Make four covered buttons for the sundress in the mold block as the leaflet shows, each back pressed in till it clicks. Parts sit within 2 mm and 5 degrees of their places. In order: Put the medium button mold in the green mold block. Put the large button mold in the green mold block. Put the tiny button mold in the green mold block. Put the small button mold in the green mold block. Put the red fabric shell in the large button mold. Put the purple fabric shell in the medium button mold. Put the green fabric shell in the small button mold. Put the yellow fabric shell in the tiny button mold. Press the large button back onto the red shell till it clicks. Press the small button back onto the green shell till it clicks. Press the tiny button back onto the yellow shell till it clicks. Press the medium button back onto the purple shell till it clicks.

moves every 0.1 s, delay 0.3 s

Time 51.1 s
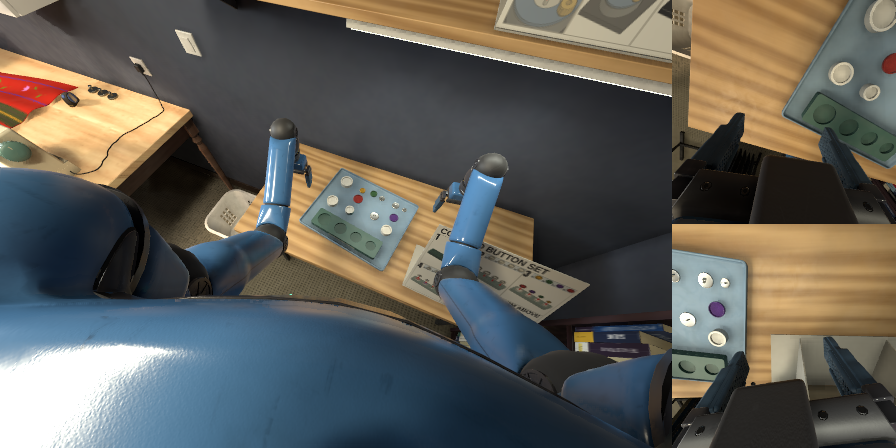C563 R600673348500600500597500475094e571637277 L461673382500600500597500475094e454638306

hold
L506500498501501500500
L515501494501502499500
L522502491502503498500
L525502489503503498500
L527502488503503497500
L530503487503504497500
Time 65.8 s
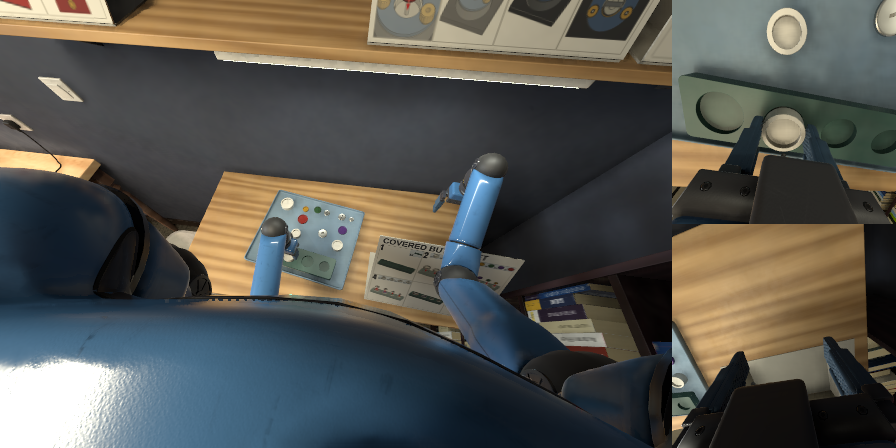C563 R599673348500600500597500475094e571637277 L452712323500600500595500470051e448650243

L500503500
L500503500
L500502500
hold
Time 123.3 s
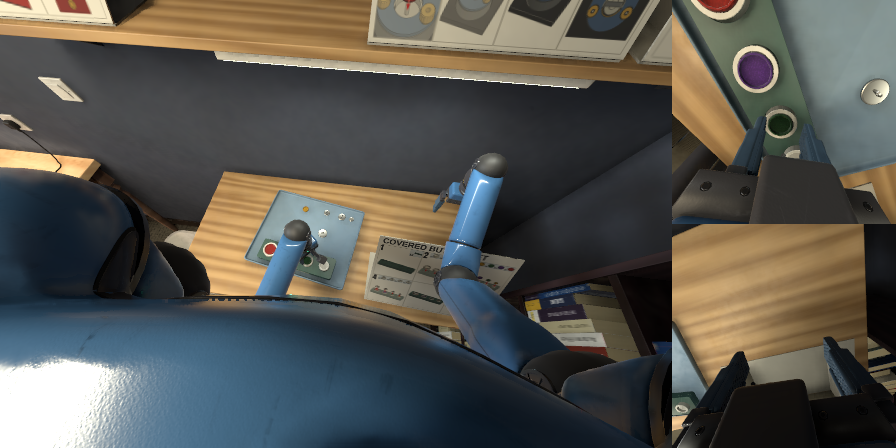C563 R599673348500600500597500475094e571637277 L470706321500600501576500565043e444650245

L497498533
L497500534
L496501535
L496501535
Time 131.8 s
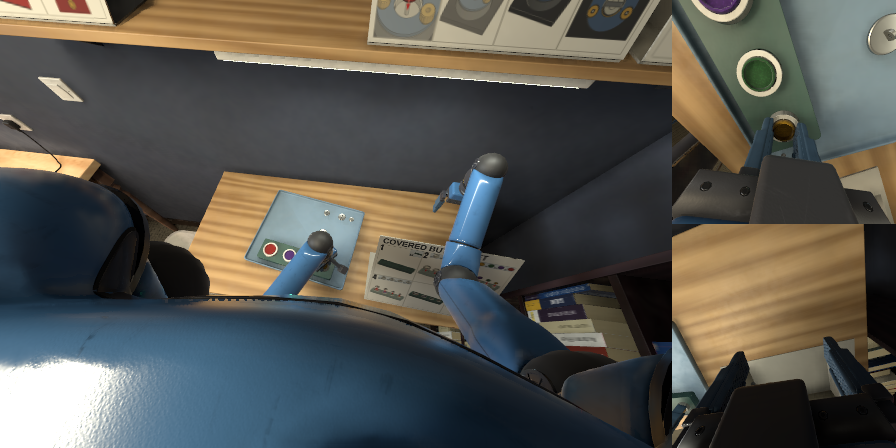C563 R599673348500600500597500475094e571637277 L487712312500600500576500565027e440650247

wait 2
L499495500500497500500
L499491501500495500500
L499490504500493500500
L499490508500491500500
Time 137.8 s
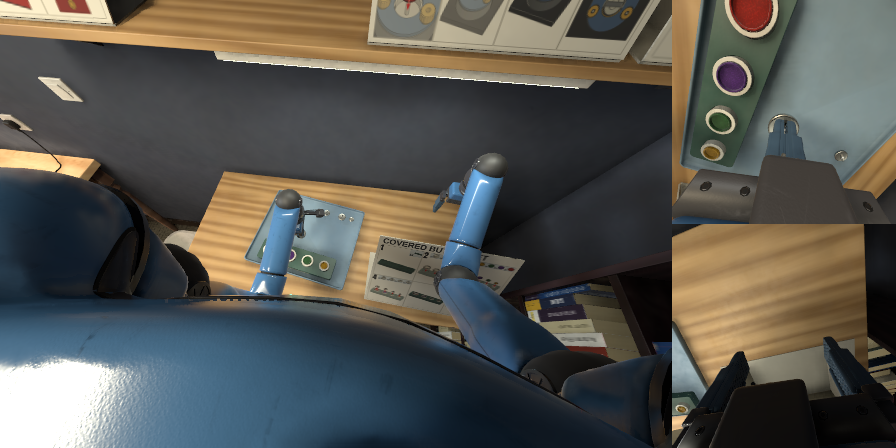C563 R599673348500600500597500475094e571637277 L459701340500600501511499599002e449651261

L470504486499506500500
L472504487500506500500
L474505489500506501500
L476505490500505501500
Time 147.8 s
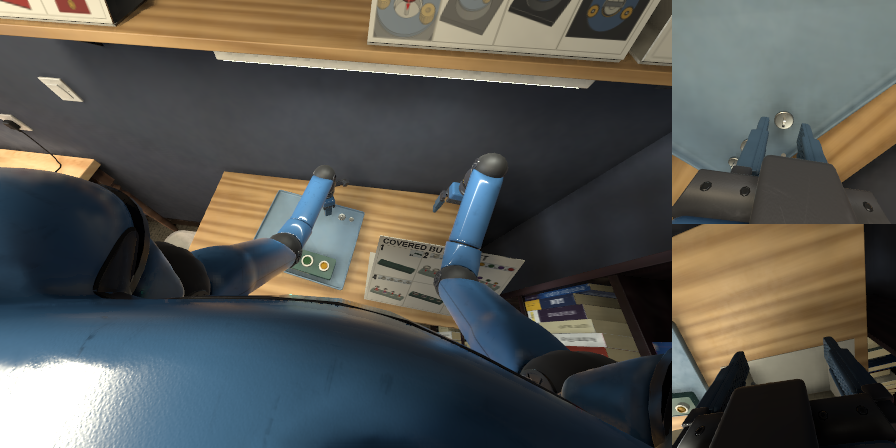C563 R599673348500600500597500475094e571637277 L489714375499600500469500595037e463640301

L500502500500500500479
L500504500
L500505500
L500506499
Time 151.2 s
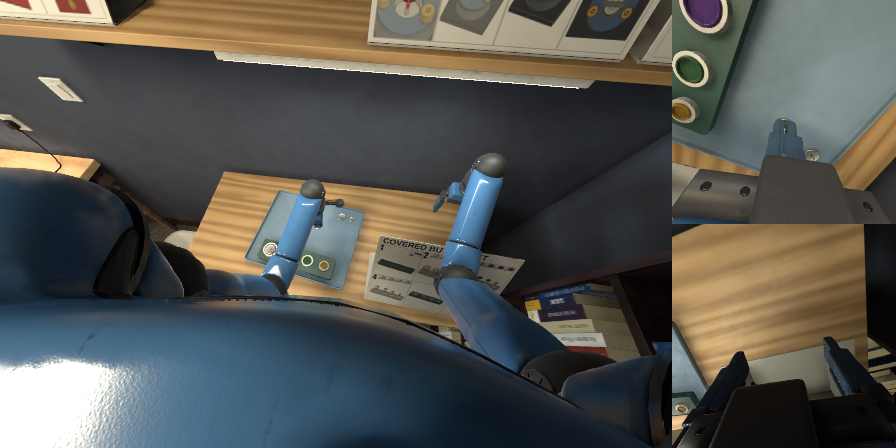C563 R599673348500600500597500475094e571637277 L480701346500600501504499600002e452651268

L490504470500508500500
L491505472500508500500
L491505474500507501500
L492506476500506501500
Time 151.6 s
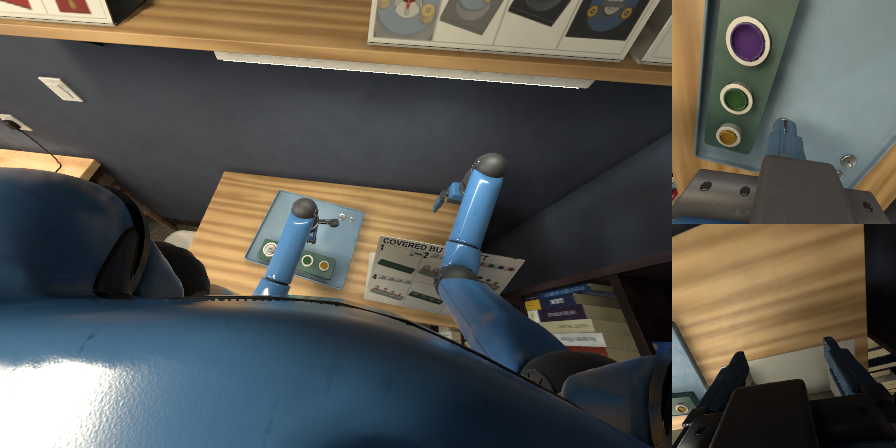C563 R599673348500600500597500475094e571637277 L474703329500600501519499598002e447651254

L494508480499505500500
L496508486500504500500
L498507493500502500500
L499504498
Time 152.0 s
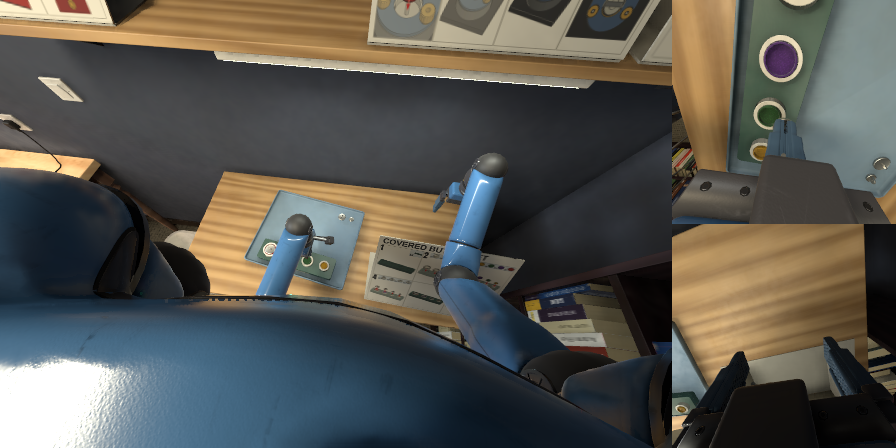C563 R599673348500600500597500475094e571637277 L471705320500600500528500596002e443650244

L500503500
L501502500
L501501500
L500500500
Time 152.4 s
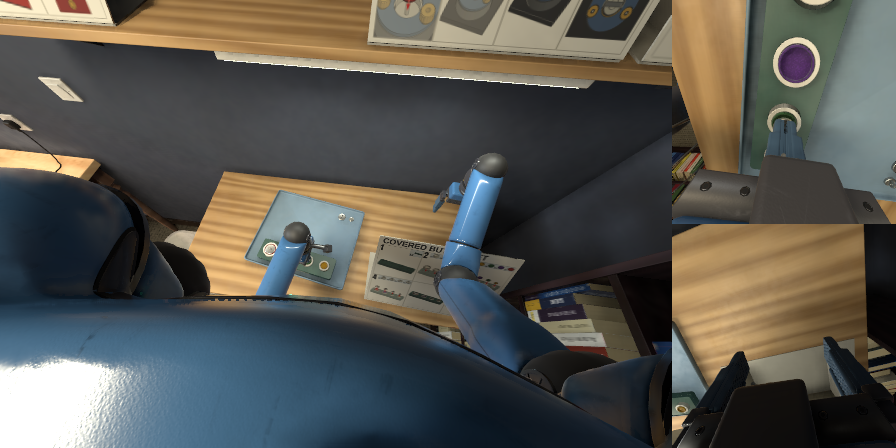C563 R599673348500600500597500475094e571637277 L470708317500600500530500595002e443649242

hold
hold
hold
L500500500
L500501500
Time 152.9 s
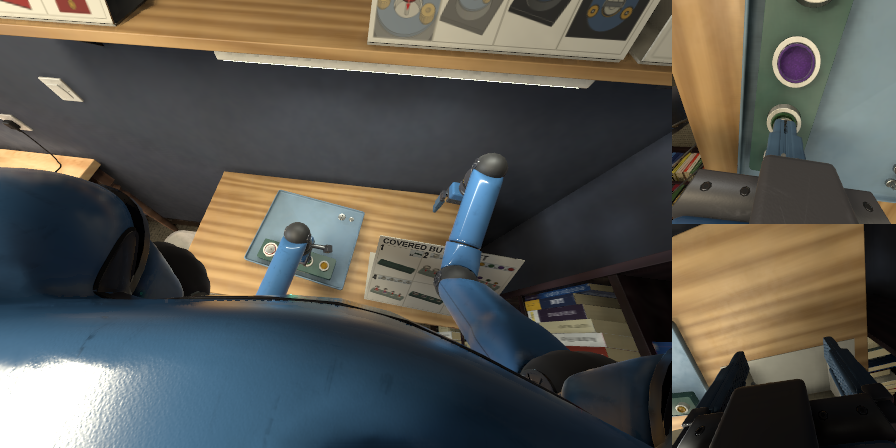C563 R599673348500600500597500475094e571637277 L470709317500600500530500595002e443649242

L500502500
L500502500
L500502500
L500502500
hold
L500501500
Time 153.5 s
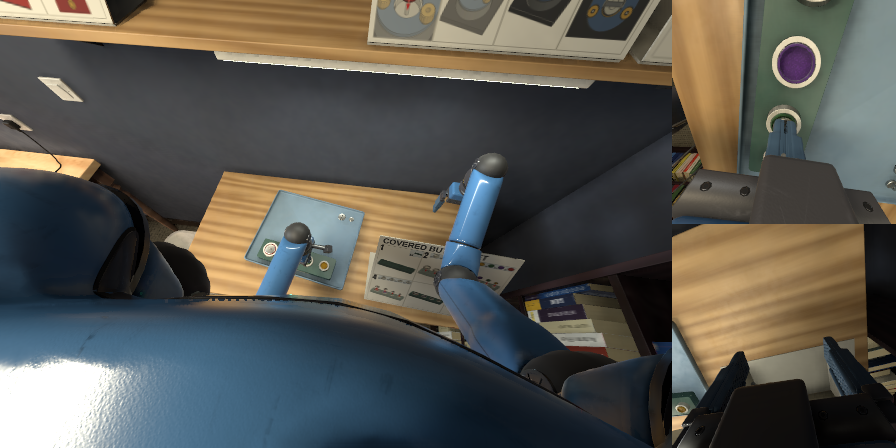C563 R599673348500600500597500475094e571637277 L470709317500600500530500595002e443649242

L500501500
L500501500
hold
hold
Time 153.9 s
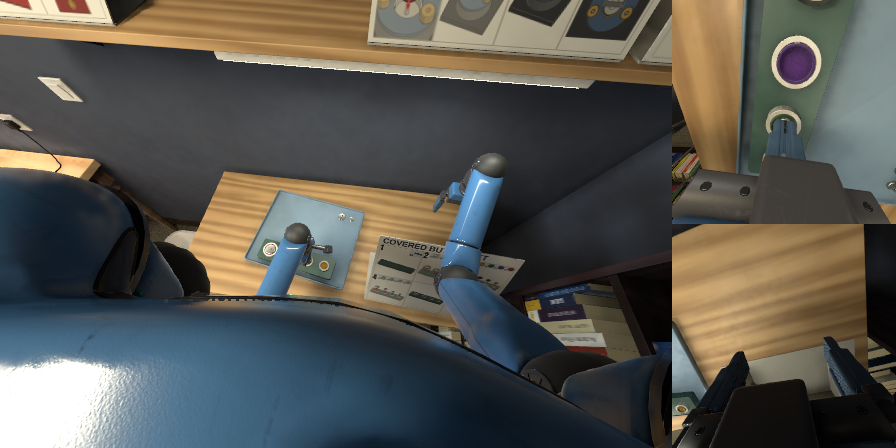C563 R599673348500600500597500475094e571637277 L470710317500600500530500595002e443649242

L500501500
L500502500
L500503500
L500504500
L500504500
L500506500
hold
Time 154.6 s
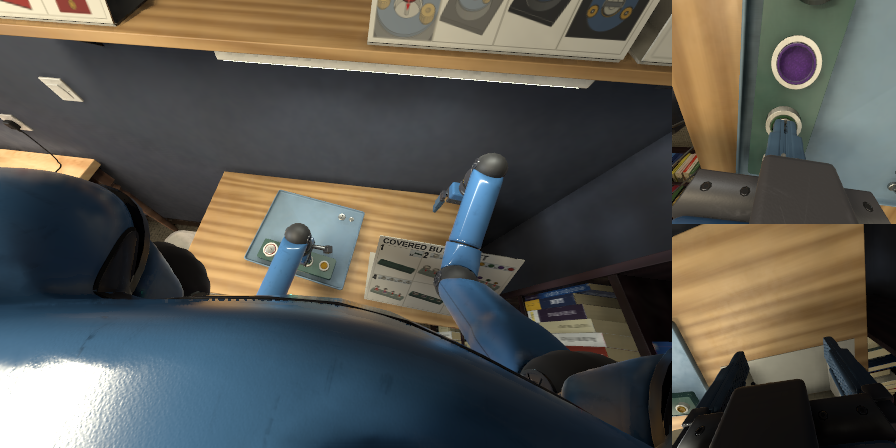C563 R599673348500600500597500475094e571637277 L470711318500600500530500595002e443649243

L499507500
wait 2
L500505500
L500503499
L500501499
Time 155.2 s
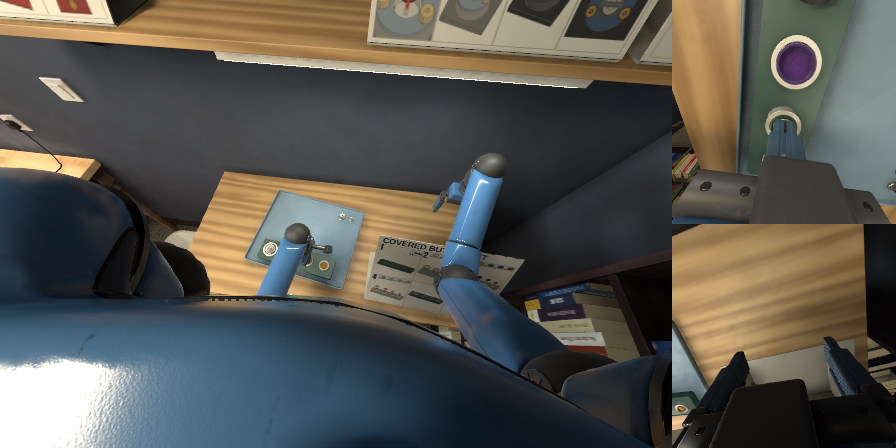C563 R599673348500600500597500475094e571638278 L470711318500600501530500595002e443649243

L499499499
L499498499
L500497499
hold
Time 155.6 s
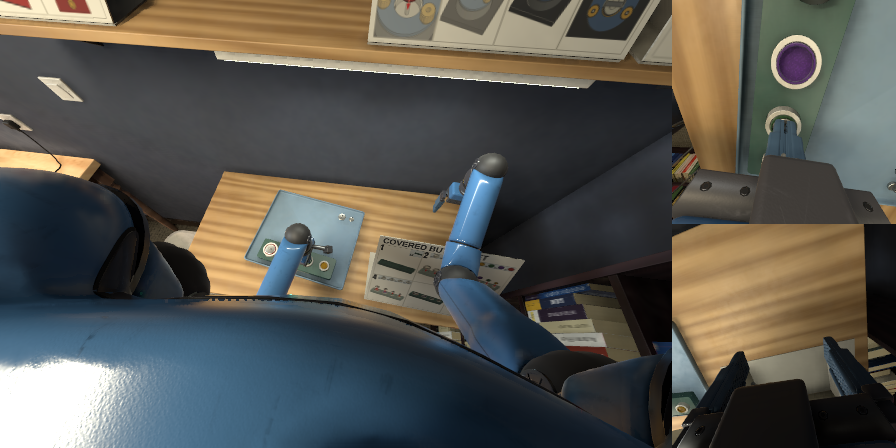C563 R599673348500600500597500475094e571637277 L470710317500600500530500595002e443649242

hold
hold
hold
L500501500
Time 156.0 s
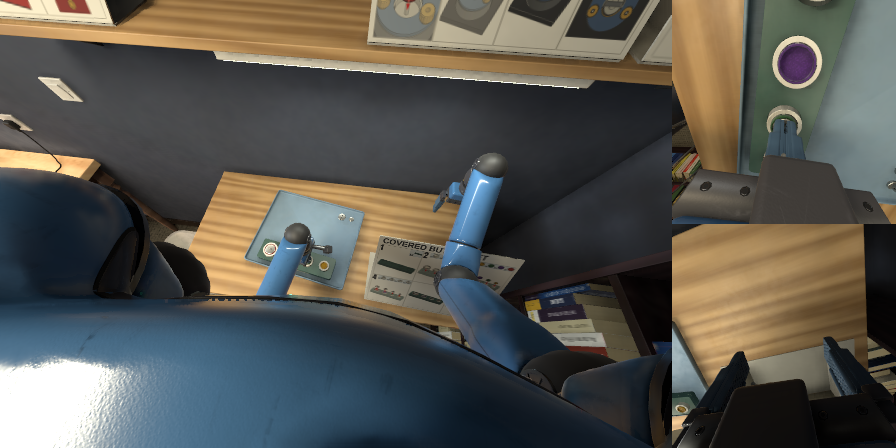C563 R599673348500600500597500475094e571637277 L470710317500600500530500595002e443649242

L500502500
L499502500
hold
L500500500
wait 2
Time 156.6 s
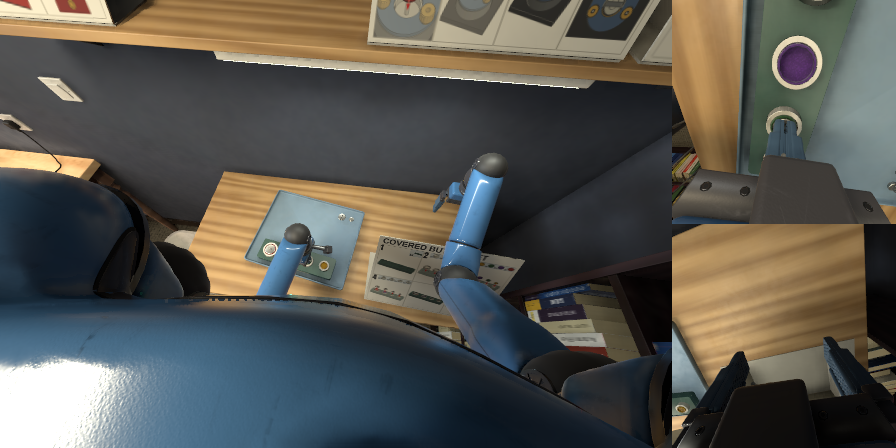C563 R599673348500600500597500475094e571637277 L470710317500600500530500595002e443649242

hold
L500500500500500500535
hold
hold
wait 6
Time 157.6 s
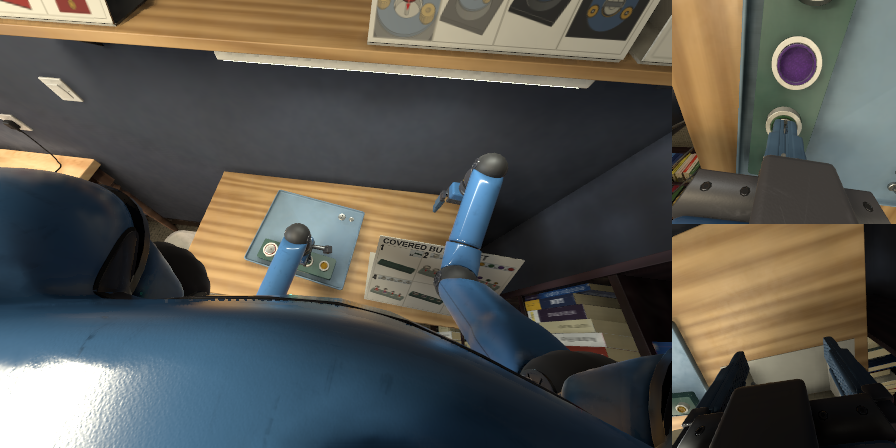C563 R599673348500600500597500475094e571637277 L470710317500600500530500595017e443649242

hold
L500494500
L501487501500499500500
L505485505
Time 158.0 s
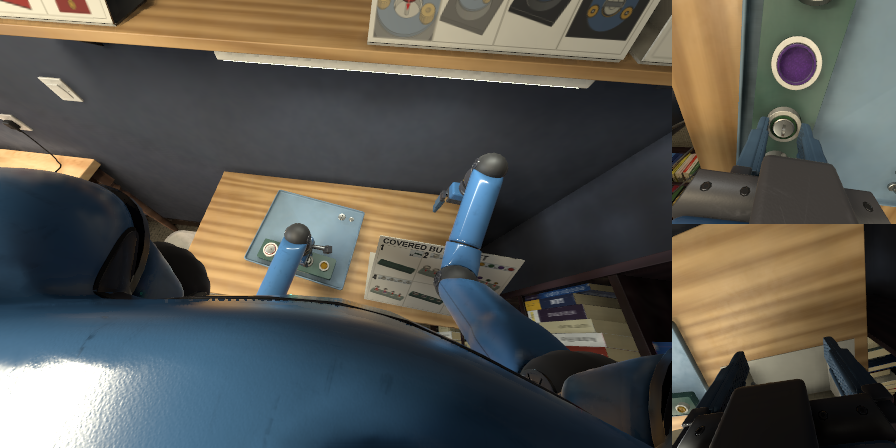C563 R599673348500600500597500475094e571637277 L470710317500600500530500595037e443649242

L509485510500499500500
L514488516500498500500
L518493520
L520496522500499500500
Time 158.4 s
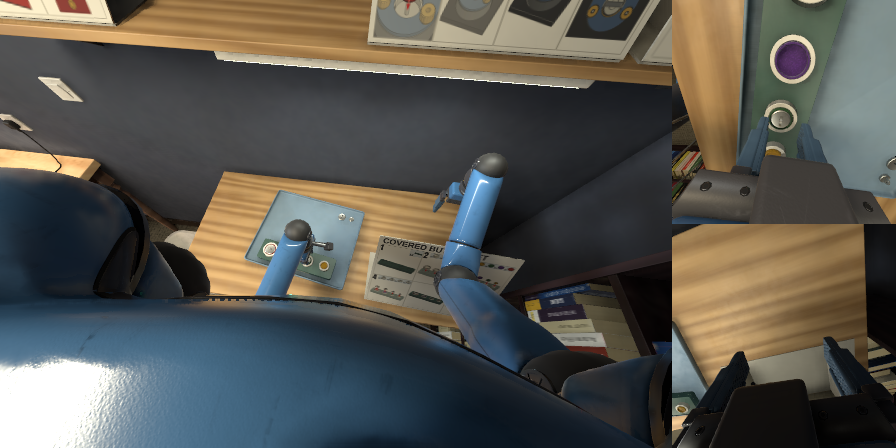C563 R599673348500600500597500475094e571637277 L472704320500600500529500596037e443650245

L521497523500498500500
L522499524500498500500
L523500525500498500500
L524501526500498499500
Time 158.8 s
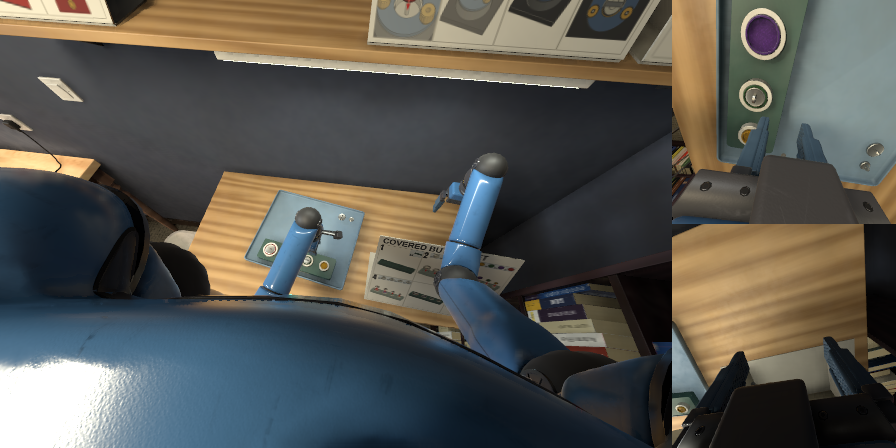C563 R599673348500600500597500475094e571637277 L481702329499600500526500596037e448651256

L525502527500498499500
L525502527500498500500
L525502526501498500500
L524504526501498499500
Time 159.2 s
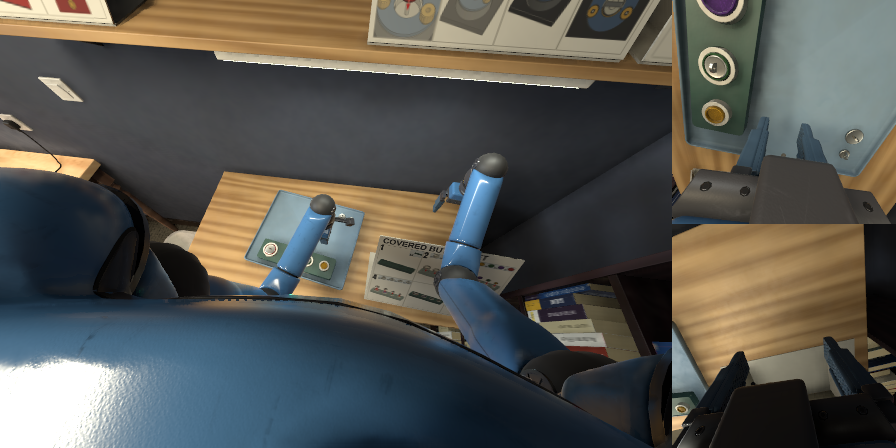C563 R599673348500600500597500475094e571637277 L492703340500600500524500597037e455650270

L523505525500498499500
L523505524500498500500
L522505523500498500500
L520506522
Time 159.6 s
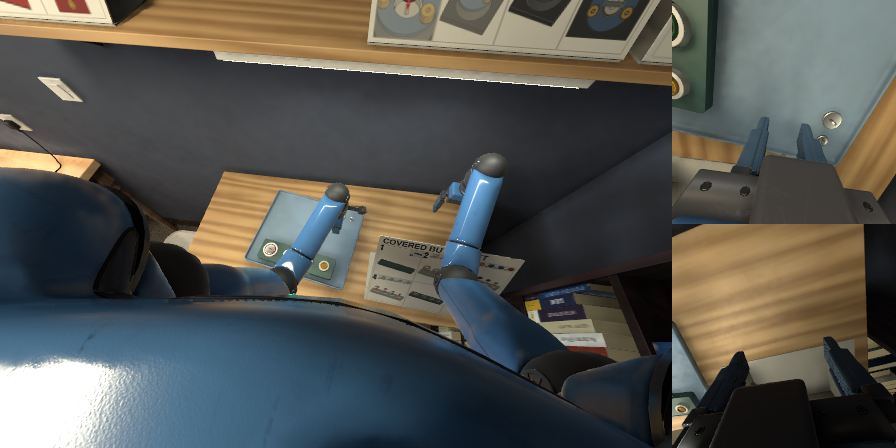C563 R599673348500600500597500475094e571637277 L502705352500600500520500598037e462647283

L518507520501499500500
L515508517501498500500
L513510514
L509511510500499499500
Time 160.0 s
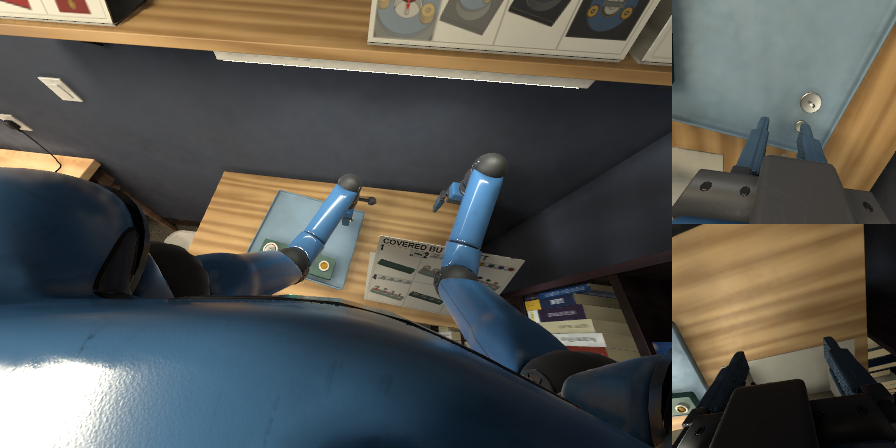C563 R599673348500600500597500475094e571637277 L512708362499600500518500598037e470642294

L506511506
hold
L501501500501500500500
hold
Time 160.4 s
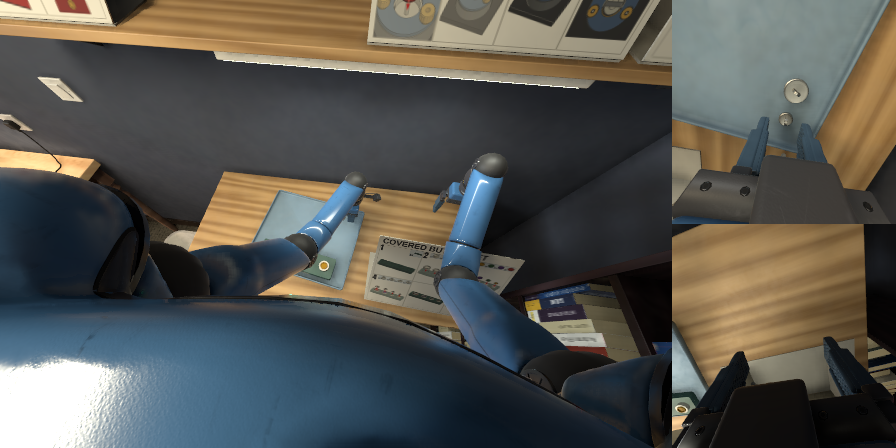C563 R599673348500600500597500475094e571637277 L516713366500600500516500599037e475637300

hold
L499502500500500500479
L498504500
L498505500
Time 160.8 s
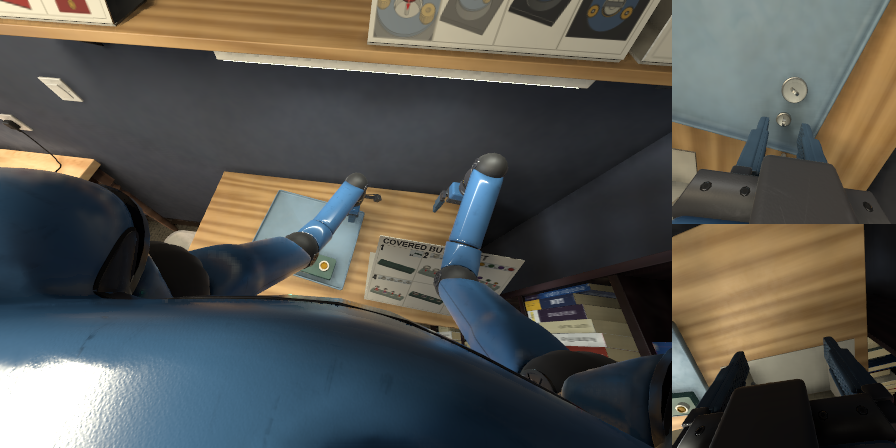C563 R599673348500600500597500475094e571637277 L516713367500600500516500599037e475637300

L498506500
L498507500
L498507500
L499506500
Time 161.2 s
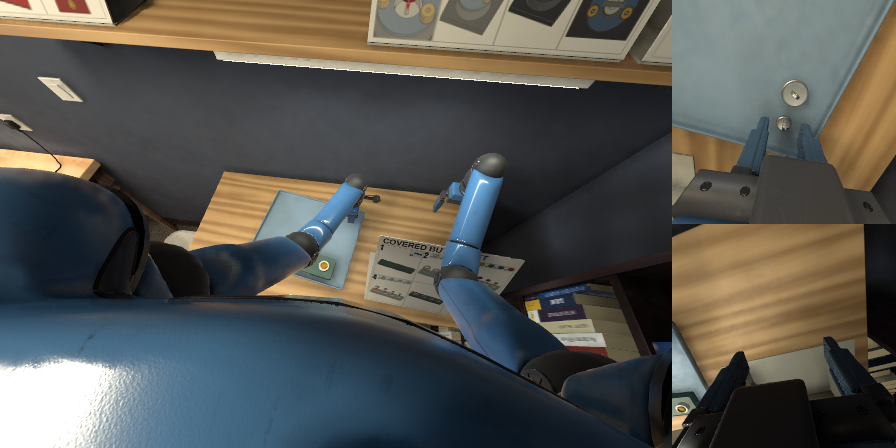C563 R599673348500600500597500475094e571637277 L515716366500600500516500599037e475637300

L500504501
hold
hold
L500500499500500500484
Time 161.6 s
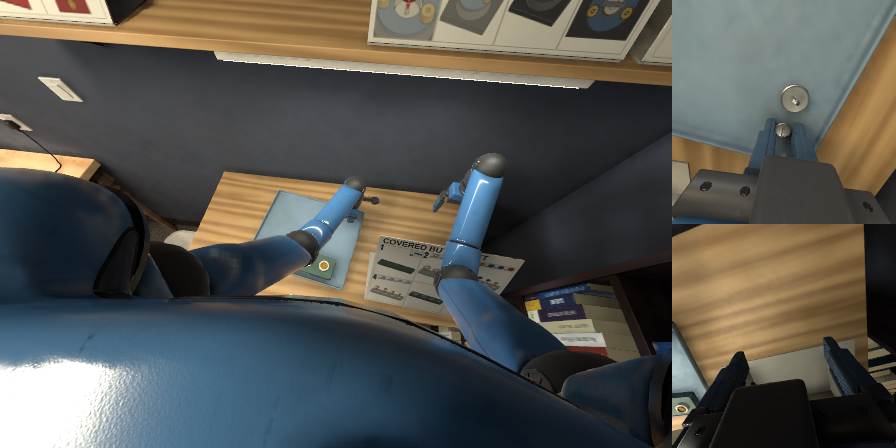C563 R599673348500600500597500475094e571637277 L515718367500600500516500599016e475637301

hold
hold
hold
hold
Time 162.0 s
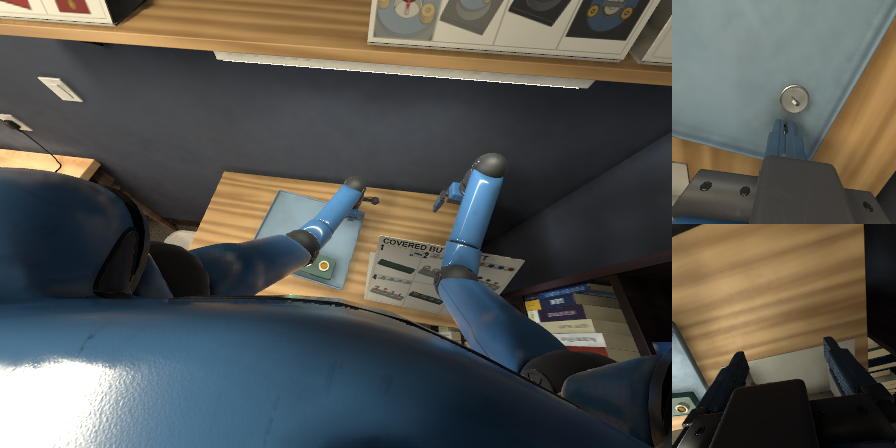C563 R599673348500600500597500475094e571637277 L515719367500600500516500599002e475637301

hold
L500492500
L500484500
L499479499500501500500
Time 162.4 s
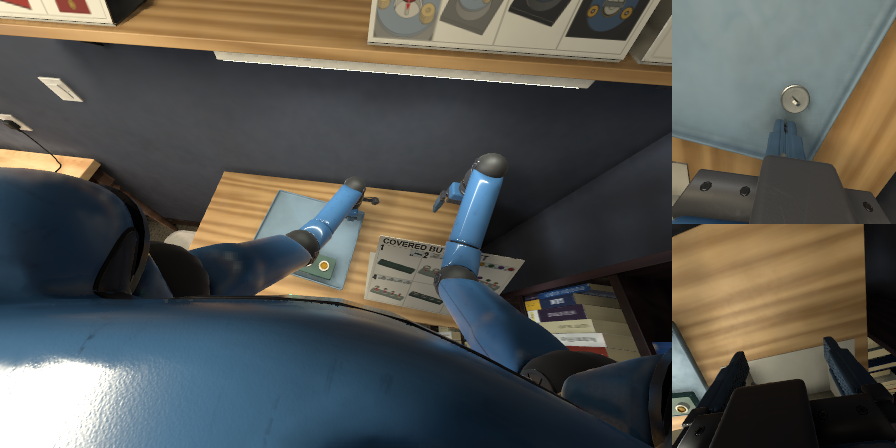C563 R599673348500600500597500475094e571637277 L515719367500600500516500599002e475637301

L499477496500502500500
L496477489500502500500
L492478483500502500500
L487483476
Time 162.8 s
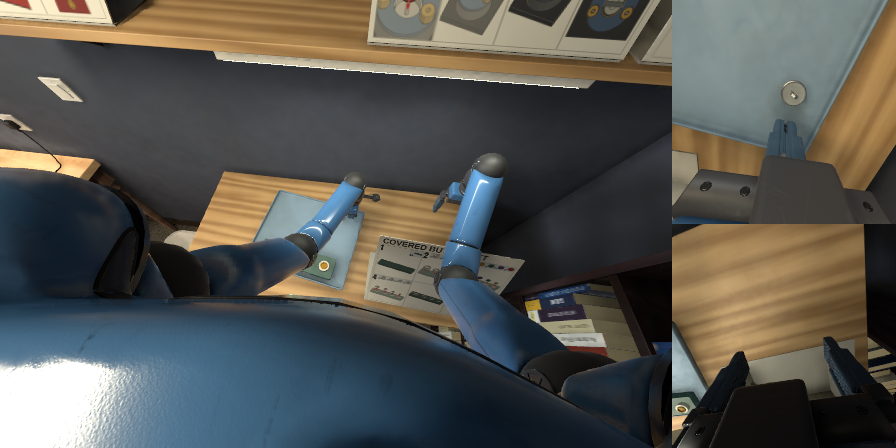C563 R599673348500600500597500475094e571637277 L515710366500600501518499598002e473639298

L484489470499502500500
L483494466499503500500
L482497465
L482499465500502501500
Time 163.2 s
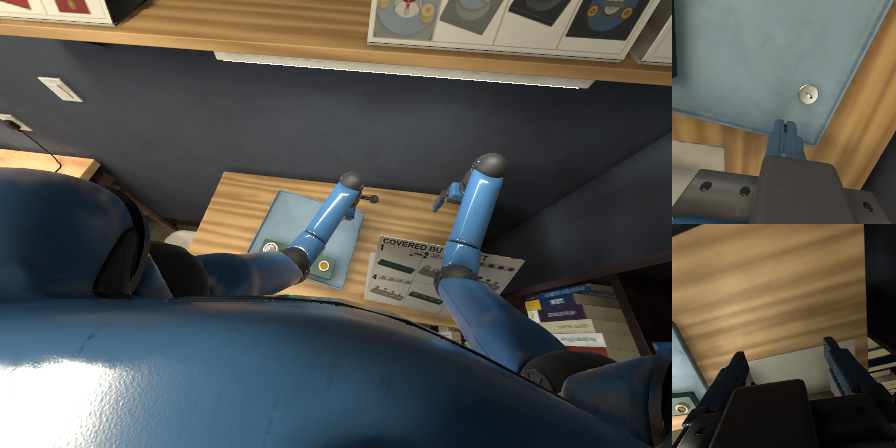C563 R599673348500600500597500475094e571637277 L510702356500600501520499598002e467645288

L482500465500502501500
L482501465499502500500
L483502466499502500500
L483503468500502500500
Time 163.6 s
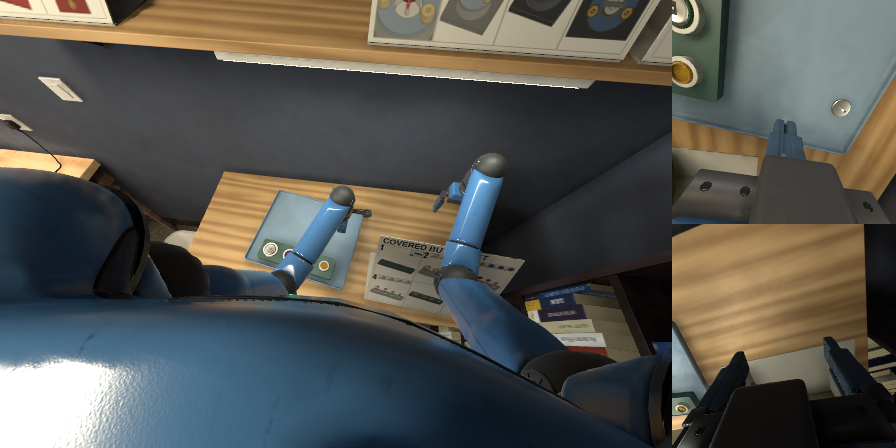C563 R599673348500600500597500475094e571637277 L502701341500600501524499597002e458650274

L483504471500502500500
L483504472499502500500
L485504473499502500500
L487505475500502500500
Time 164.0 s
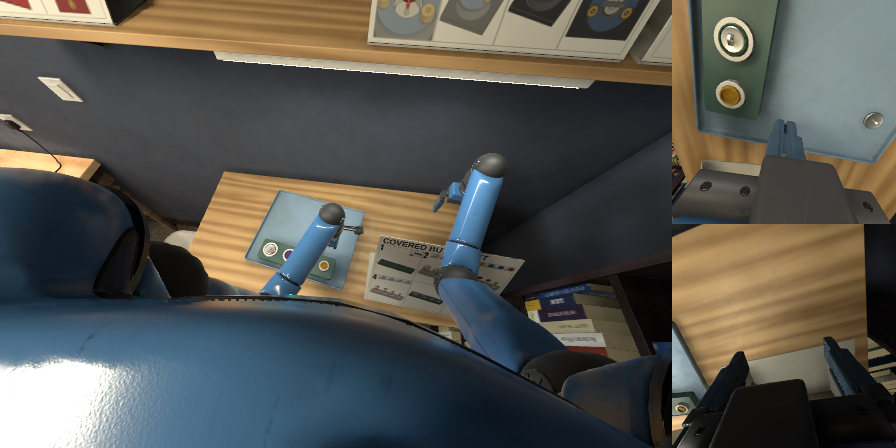C563 R599673348500600500597500475094e571637277 L494703327500600501527499596002e450651260

L488506477
L491508482500501500500
L493509488
L496507494
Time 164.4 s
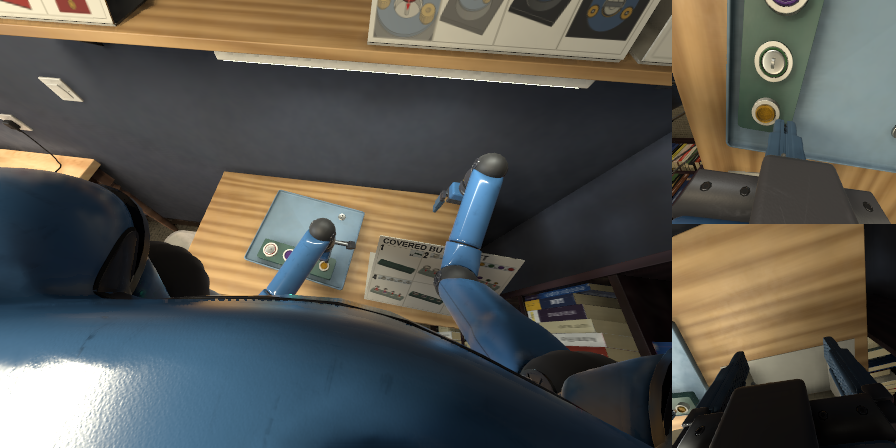C563 R599673348500600500597500475094e571637277 L488705316500600500529499596002e442650250

L499505498
L500503500
L500502500
L500501500500501500500
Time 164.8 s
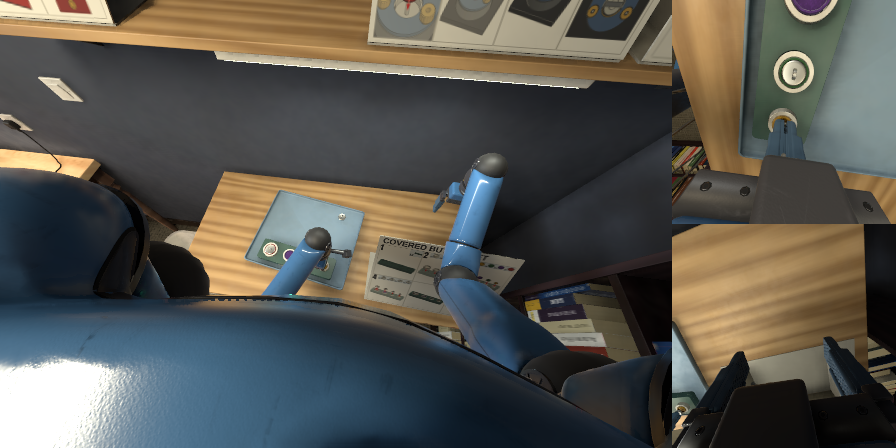C563 R599673348500600500597500475094e571637277 L486708312500600500530500595002e440650247

hold
hold
L500500499
hold
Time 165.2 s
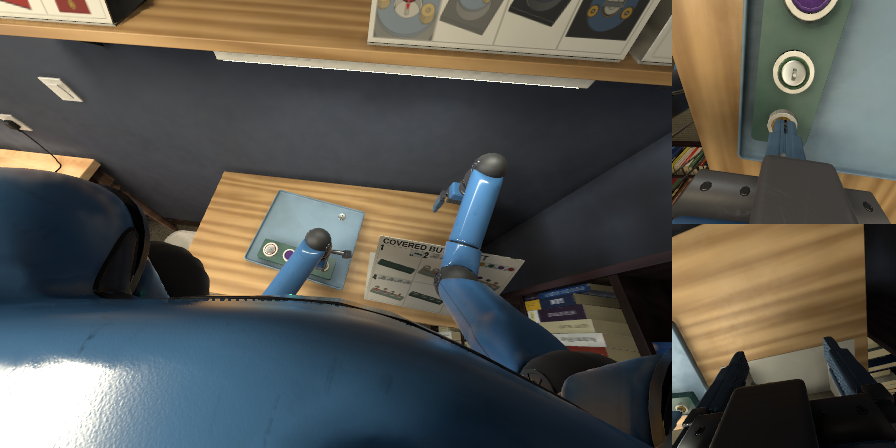C563 R599673348500600500597500475094e571637277 L486709312500600500531500595002e440650247

L499501499
L499502499
hold
L500501500
L500502500
L500502500
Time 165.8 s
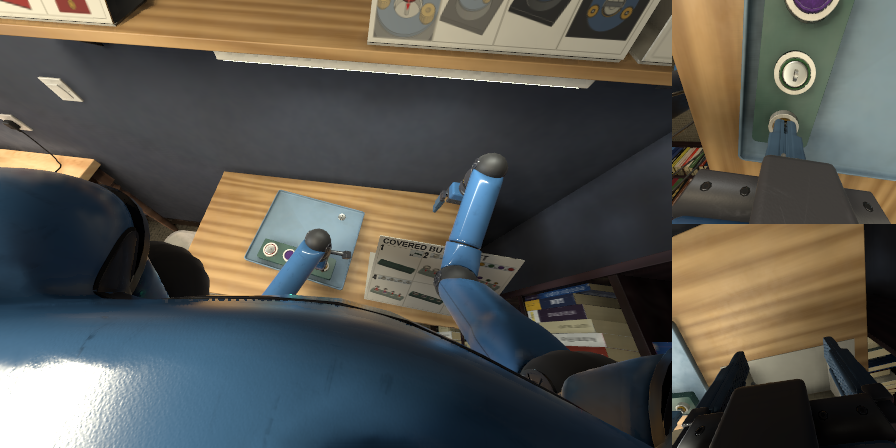C563 R599673348500600500597500475094e571637277 L486709312500600500531500595002e440650246

L500502500
hold
L500501500
hold
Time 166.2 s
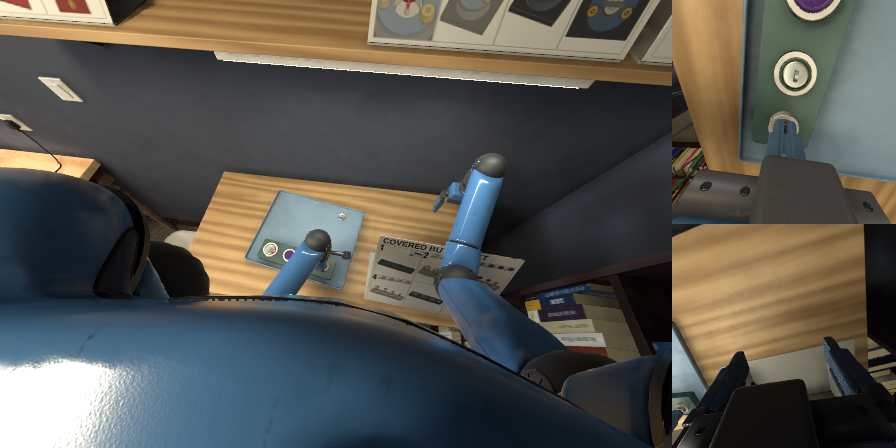C563 R599673348500600500597500475094e571637277 L486710312500600500531500595002e440650246

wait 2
L500501500
L500503500
L500504500
L500505500
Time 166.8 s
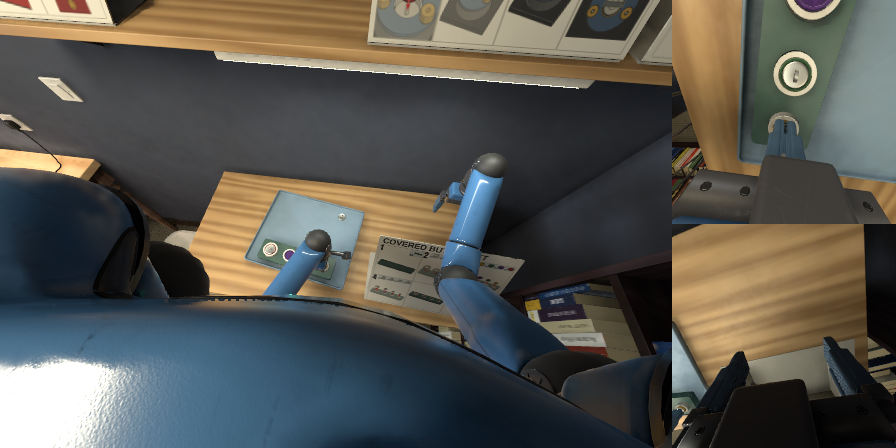C563 R599673348500600500597500475094e571637277 L486711312500600500531500595002e440650246

L500506501
L500507500
hold
L499508500
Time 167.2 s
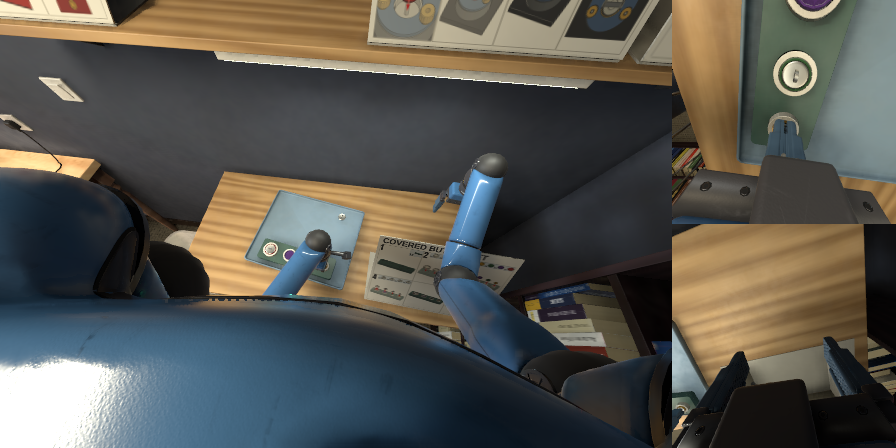C563 R600673348500600500597500475094e571638278 L486711313500600500531499595002e440650247

hold
hold
L499505499
L499503499
L499501499
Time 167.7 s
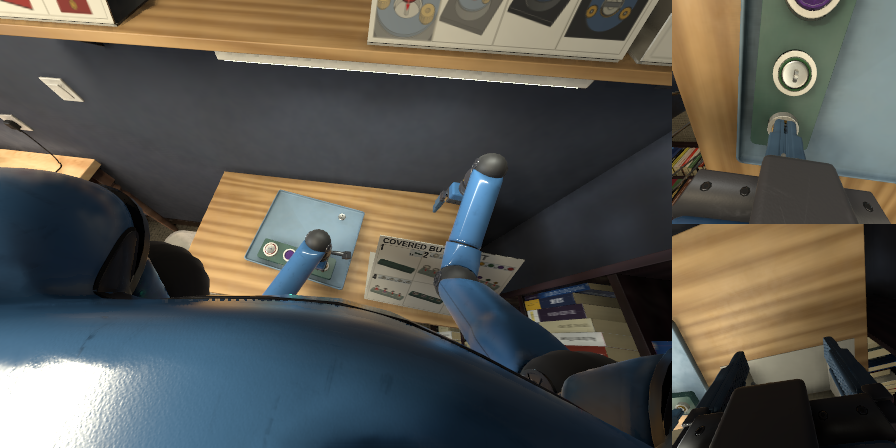C563 R599673348500600500597500475094e571638278 L486711313501600501531499595002e440650247

L499499499
L500499500
L500498500
L500498500
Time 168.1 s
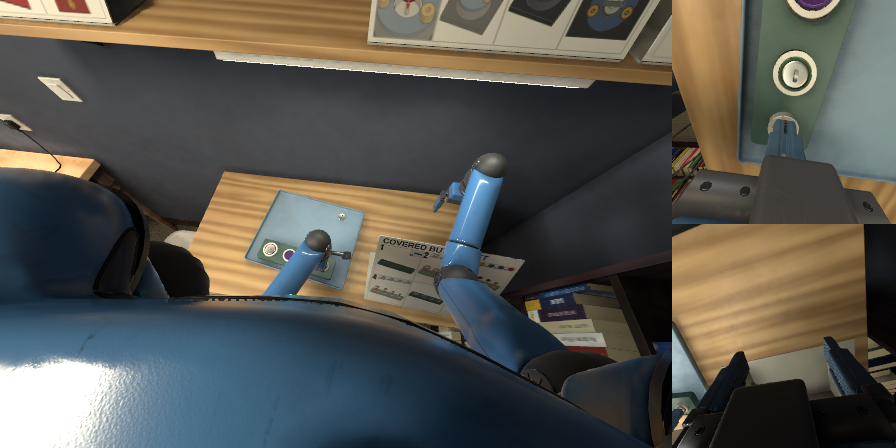C563 R599673348500600500597500475094e571637277 L486711312500600500531500595002e440650246

hold
hold
L501500500
L501501500
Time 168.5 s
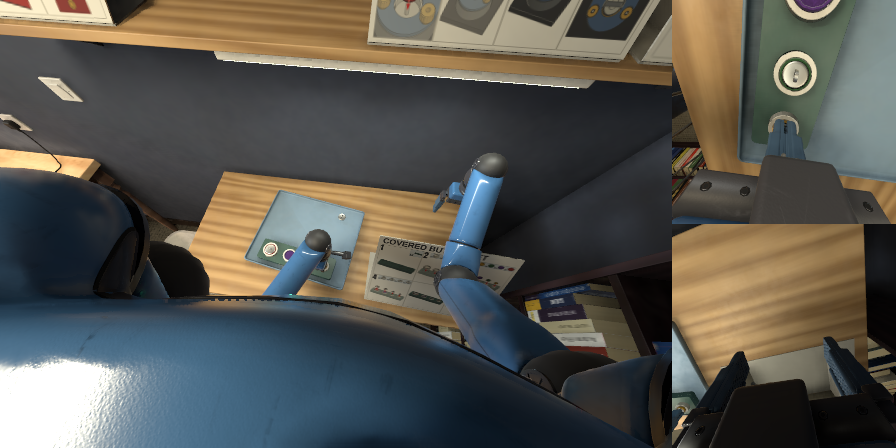C563 R599673348500600500597500475094e571637277 L486710312500600500531500595002e440650246

L501502500
L500502499
hold
hold
hold
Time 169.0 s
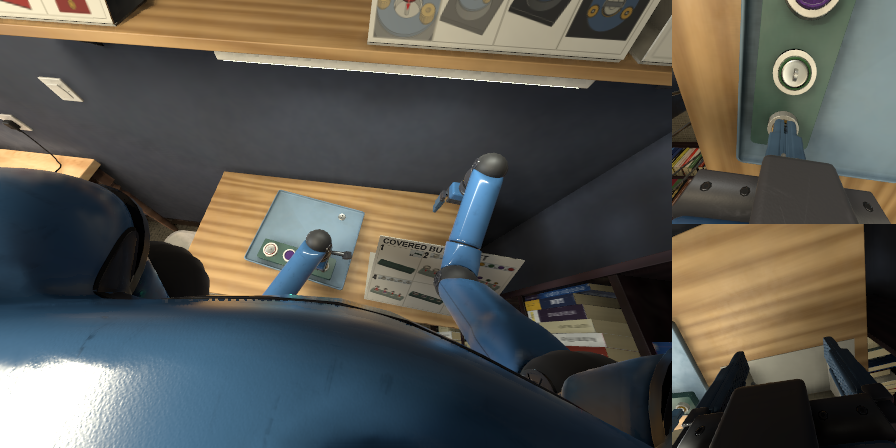C563 R599673348500600500597500475094e571637277 L486711312500600500531500595002e440650247

hold
L500500500500500501535
hold
L500501500500500500500
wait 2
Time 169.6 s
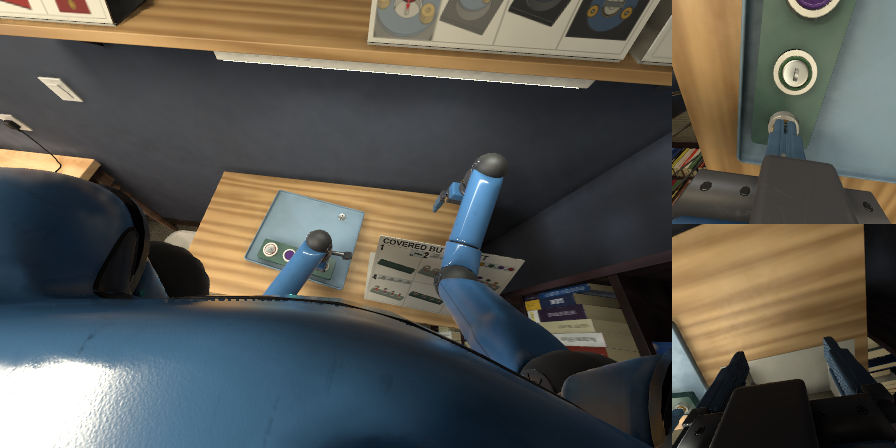C563 R599673348500600500597500475094e571637277 L486711312499600500531500595002e440650247

L500499500
hold
hold
hold
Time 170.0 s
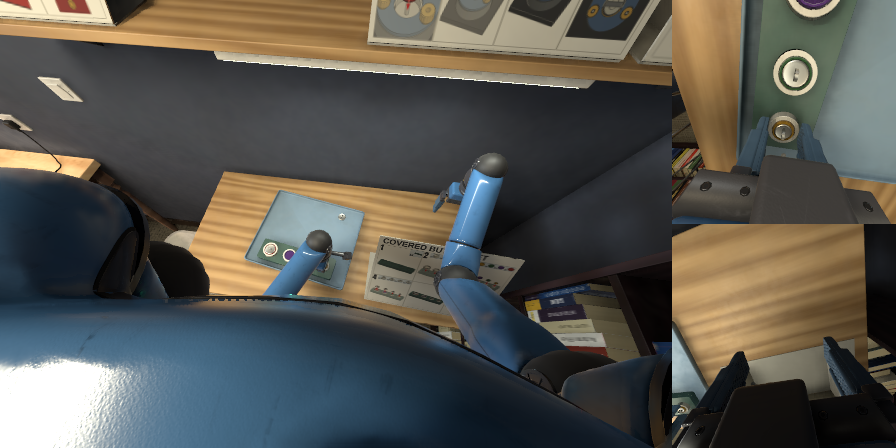C563 R599673348500600500597500475094e571637277 L486711312500600500531500595037e440650247

L500495500500497500500
L500489501500495500500
L501486503500493500500
L502486507500492500500
L504488512500491500500
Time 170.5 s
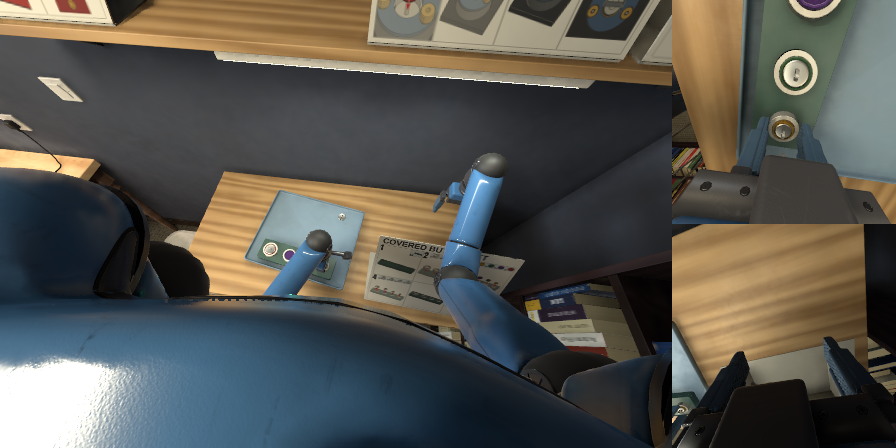C563 R599673348500600500597500475094e571637277 L486709312500600500527500596037e440650247

L505490517500490500500
L506494520500490500500
L507496522500489500500
L508497523500488500500
